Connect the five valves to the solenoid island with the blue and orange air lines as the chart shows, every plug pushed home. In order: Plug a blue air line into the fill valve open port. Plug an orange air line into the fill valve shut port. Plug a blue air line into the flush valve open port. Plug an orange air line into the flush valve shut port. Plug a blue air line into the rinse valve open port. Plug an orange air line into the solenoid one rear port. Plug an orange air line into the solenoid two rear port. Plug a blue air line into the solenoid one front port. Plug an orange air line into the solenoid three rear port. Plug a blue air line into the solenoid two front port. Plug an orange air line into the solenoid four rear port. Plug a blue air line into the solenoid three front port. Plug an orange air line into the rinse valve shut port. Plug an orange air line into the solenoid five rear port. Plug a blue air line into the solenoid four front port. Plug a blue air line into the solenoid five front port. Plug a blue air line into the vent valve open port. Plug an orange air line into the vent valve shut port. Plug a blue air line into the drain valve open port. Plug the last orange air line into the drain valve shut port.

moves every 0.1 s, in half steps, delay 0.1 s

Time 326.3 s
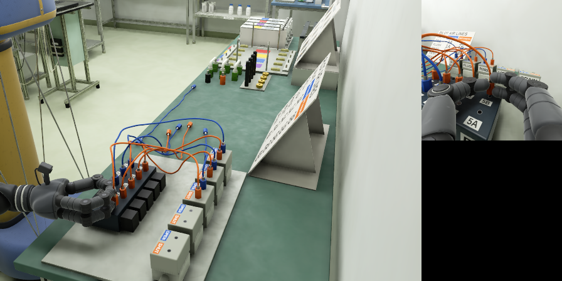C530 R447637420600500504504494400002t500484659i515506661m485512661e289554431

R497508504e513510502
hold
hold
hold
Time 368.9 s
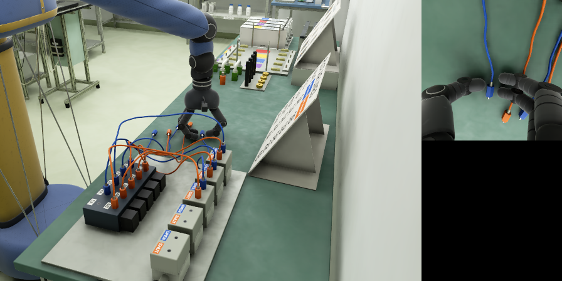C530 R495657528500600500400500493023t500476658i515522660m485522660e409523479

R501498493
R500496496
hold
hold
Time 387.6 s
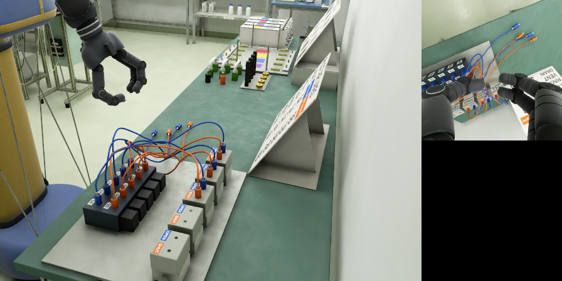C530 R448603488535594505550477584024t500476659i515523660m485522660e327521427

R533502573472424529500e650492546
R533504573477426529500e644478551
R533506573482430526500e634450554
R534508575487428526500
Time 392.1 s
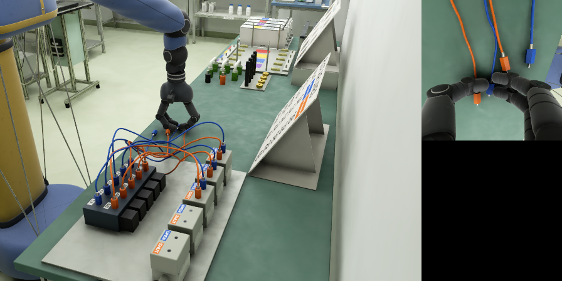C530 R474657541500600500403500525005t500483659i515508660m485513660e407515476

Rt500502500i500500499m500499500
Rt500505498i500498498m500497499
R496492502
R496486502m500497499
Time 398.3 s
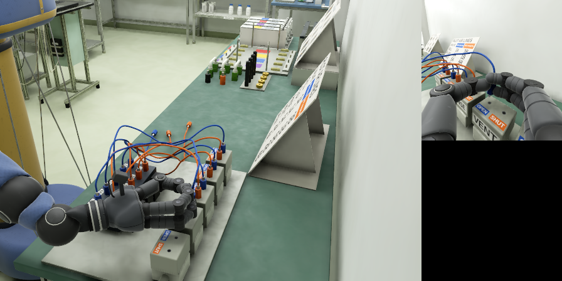C530 R491626409593499538538498407000t500487659i515499657m485513662e324572442

Ri500499499
hold
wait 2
R494496501496500497500
R489498501491500496500
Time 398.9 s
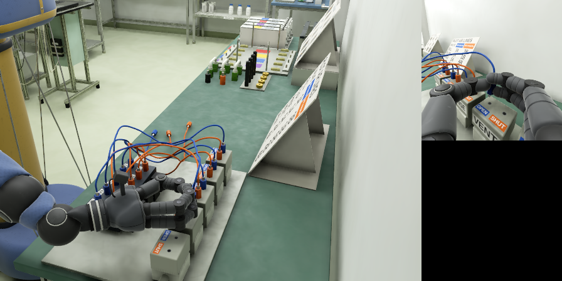C530 R491626409593499538538497407000t500487659i515499657m485513662e324573442

R487502500490500494500
R488502502490500494500
R493504504
R499506503
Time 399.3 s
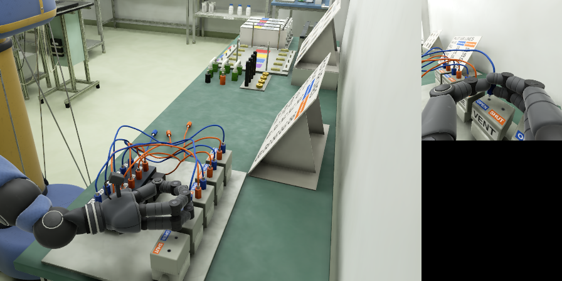C530 R489627409593498538537490408000t500487659i515499657m485513662e322573442

R503508505499498498500
R506504506
R507502505
R506500506
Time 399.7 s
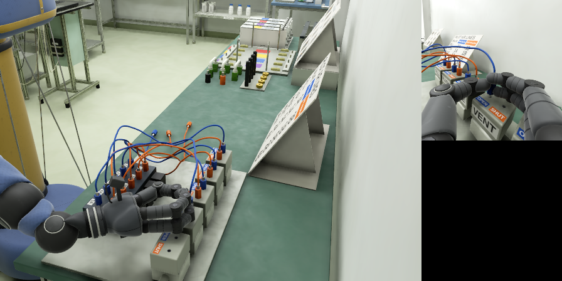C530 R490629409592498538538489408000t500487659i515499657m485513662e325575443

R500500504
R496502502t500510494i500498499m500488494
R494504501t500509494m500489494
R495506503t500509494m500488494
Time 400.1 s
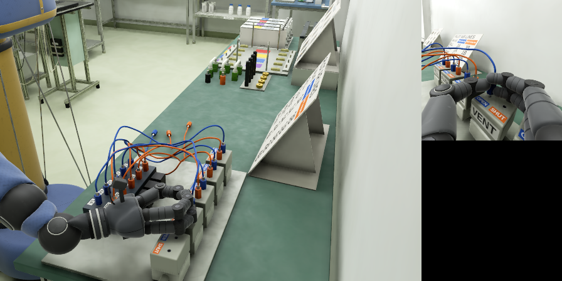C530 R490630409592498538538489408000t500487659i515499657m485514662e326575444

Rt500511493i500496498m500486493
Rt500513492i500495497m500484492
Rt500515490i500493496m500483491
Rt500516489i500492496m500481490
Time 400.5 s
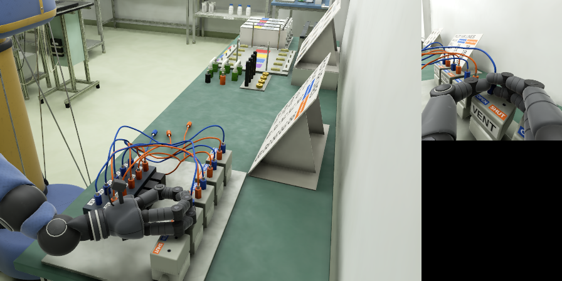C530 R490630409592498538538489408000t500488659i515499657m485514662e326576444

R497502504t500518487i500491494m500480488
R497508504
R497514504
R497518504m500479488
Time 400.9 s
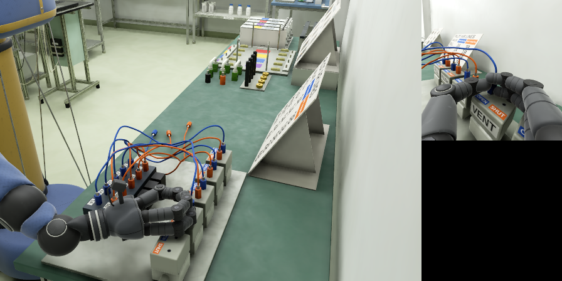C530 R490631409592497538538488408000t500488659i515498657m485514662e327576444

R497520504
R497520504
R497516504
R497508504
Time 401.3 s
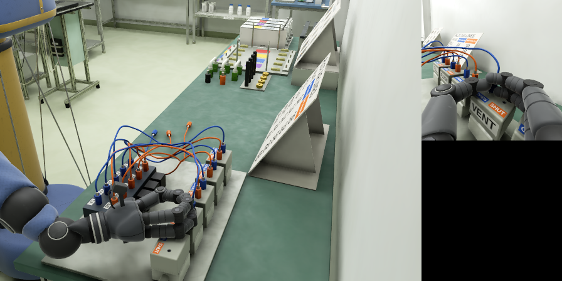C530 R491632409592497538538488408000t500488659i515498657m485514662e329577445

R496502505
R496500505501500502500
R494498506
hold
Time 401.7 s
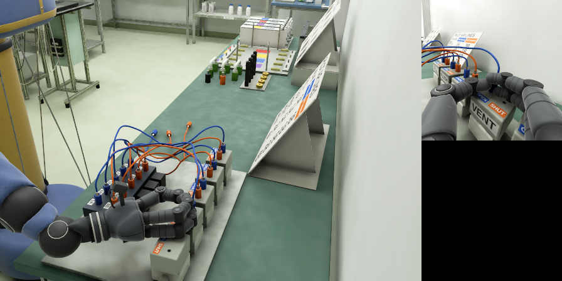C530 R491632409592499538538488408000t500488659i515498657m485514662e327576444

R496498505
hold
hold
R496494505
R496490505
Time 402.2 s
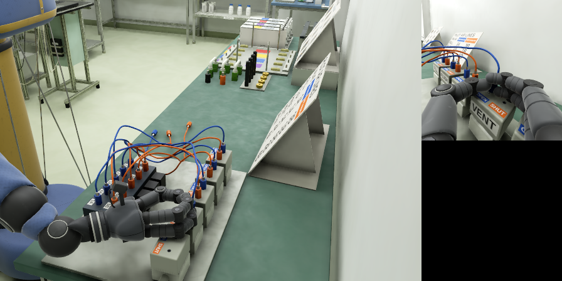C530 R491632409592498538538488408000t500488659i515498657m485514663e327576444

R496484505
R496480505
R496474505t500516489i500492495m500480489
R497468504t500513491i500495497m500483491
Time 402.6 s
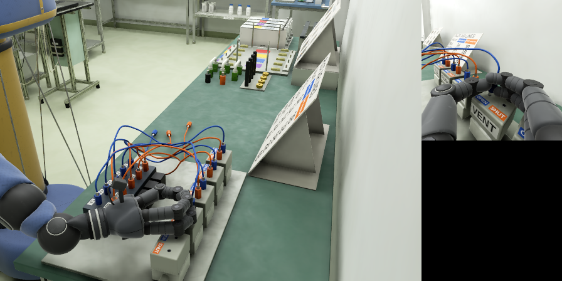C530 R490629409592498538538489408000t500488659i515498657m485514663e324574443

R494456501499500503500
R489440501498500505500
R483420514496500509500i500494496m500482491
R480412538490500515500i500495496m500483491e446420454
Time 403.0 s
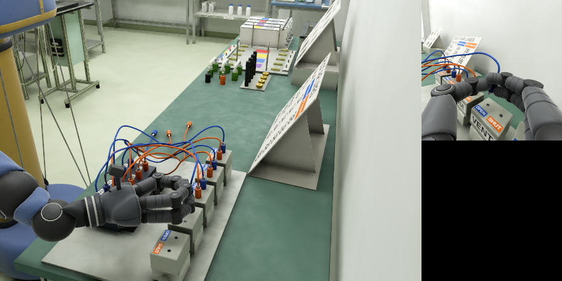C530 R489620409592501538538489408000t500488659i515498658m485514663e316566437

R479416562473498517500
R480430579457494517500t500515489i500493495m500481489
R483448589440488512500t500517488i500492494m500480489
R487462589430482509500t500518487i500491494m500479488
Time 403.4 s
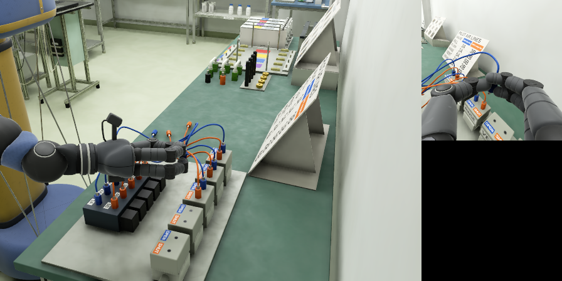C530 R485604423591520537541473413000t500488659i515498658m485514663e304545428

R491474587424476507500
R492478586422470504500
R492482582421464502500
R496486580421460502500e529462495
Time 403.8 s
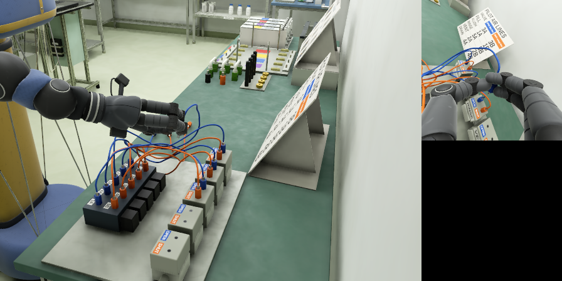C530 R483600441583543534555434449000t500488659i515498658m485514662e304533425

R496490577423456501500
R500492575425452500500
R502498574428448498500
R503500573430444497500
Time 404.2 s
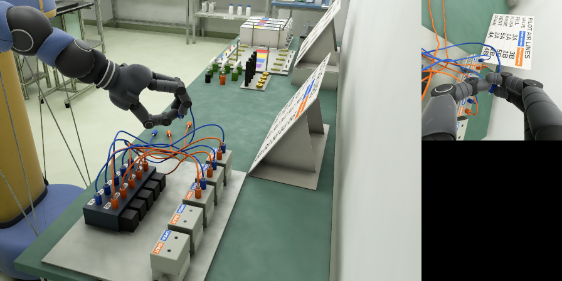C530 R483599457573561530561421512000t500488659i515498658m485514663e312528425

R502504572430440497500
R503504573433438498500e567482509
R505506572436436499500e572476511
R507506571437434498500
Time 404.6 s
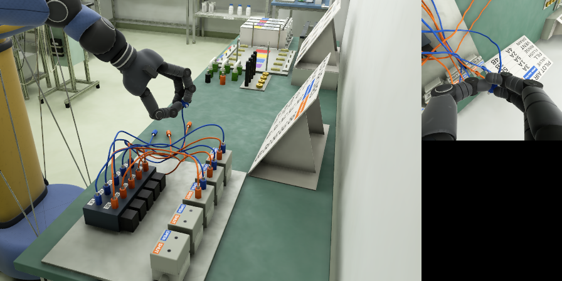C530 R483601471562574526539442571000t500488659i515498658m485514663e325524427

R506510570440432499500
R506510570443428499500
R509514570445426500500
R509516570449426503500e589476529
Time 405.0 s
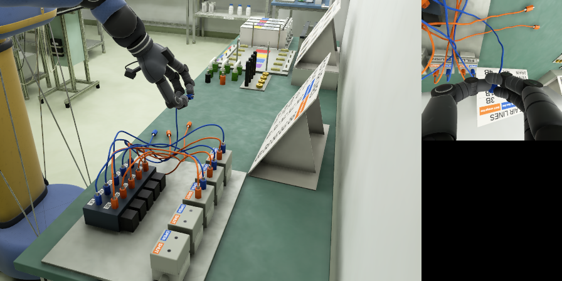C530 R485604485551583522492480598000t500488659i515498658m485514663e341521431

R509518570450426504500
R510520569453424505500
R510528569456422508500
R510534568460422510500
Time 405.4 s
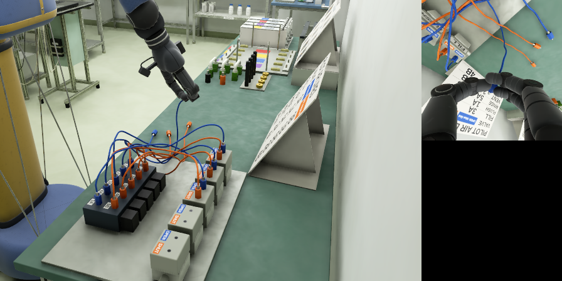C530 R487610499538591516440511579000t500488659i515498658m485514663e361516438

R509542566464422513500e601480559
R509550563466422514500e603484567
R512562555470426516500e602496574
R511576549476432518500e604506582
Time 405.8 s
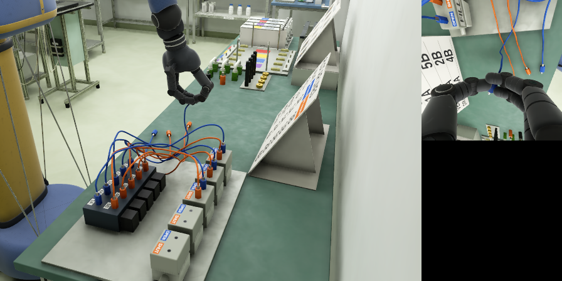C530 R489620512522597510406518528000t500488659i515498658m485514663e383512452

R510586540481444519500e596514584
R509586534485458519500e583526582
R506582524489476517500
R504570516492492511500
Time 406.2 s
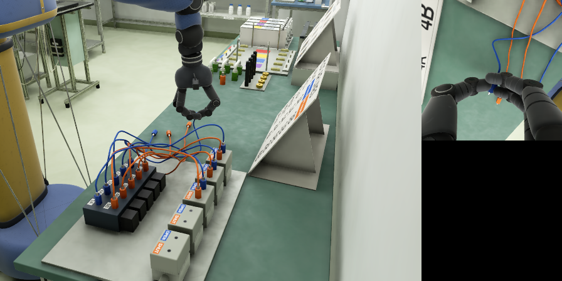C530 R492640520504600503401505488000t500488659i515498658m485514663e400517468

R499554507496500505500
R495538503497500504500
R496516502498500501500
Rt500515489i500494495m500482490
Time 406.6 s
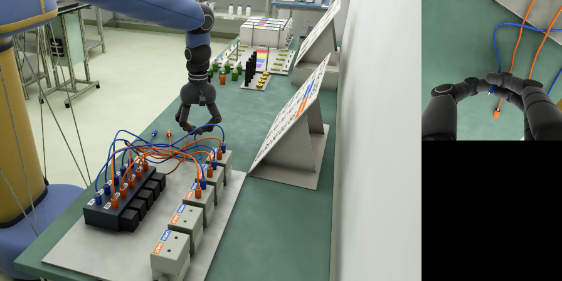C530 R492650521499600500401499487000t500488659i515498658m485514663e404522473

R499498503t500513491i500495496m500483491
hold
hold
hold
R506498511500502500500
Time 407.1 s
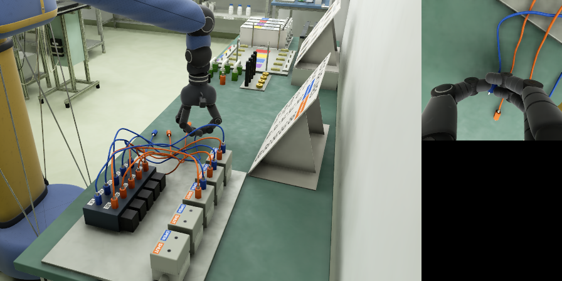C530 R492651521500600500401500487000t500488659i515498658m485514663e404522473

R512500518500504500500
R519504526500506500500
R522506529499510498500
R522506529499510498500
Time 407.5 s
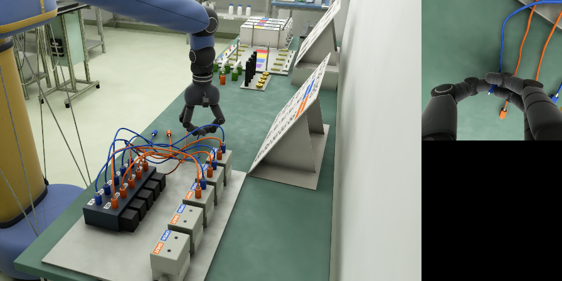C530 R496652526500600500400500492000t500488659i515498658m485514663e408524478

R520508523500508500500
R516508521500506500500
R511508517
R505508509
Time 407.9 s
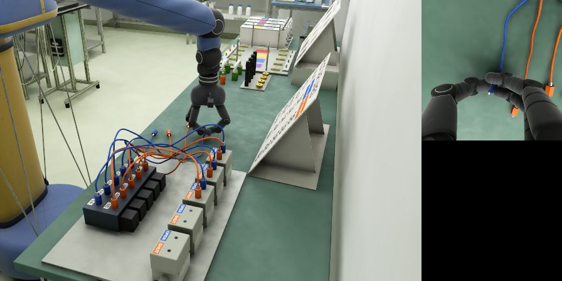C530 R500654529499600500400499496000t500488659i515498658m485514663e411526483

R500510504
R498506501
R499502503t500510494i500496498m500487494
R499500503t500503498i500499499m500495498
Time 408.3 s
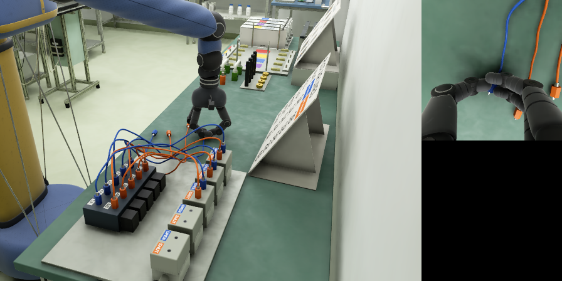C530 R500656530500600500400500496000t500488660i515498658m485514663e411528483

Rt500499500i500501500m500501500
Rt500498500i500502500m500502500
Rt500497500i500504500m500504500
Rt500496499i500505500m500505500
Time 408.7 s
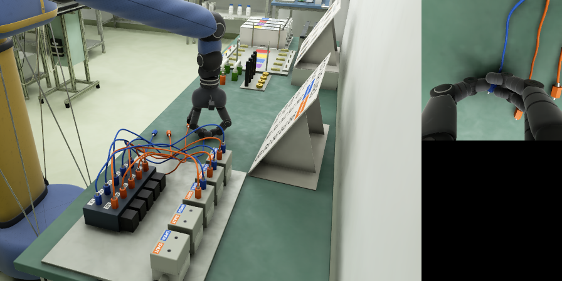C530 R500657530500600500400500496000t500486660i515499657m485516663e411528484

Rt500490500i500519502m500511499
Rt500491499i500520502m500509498
Rt500494499i500522502m500505498
Ri500516501
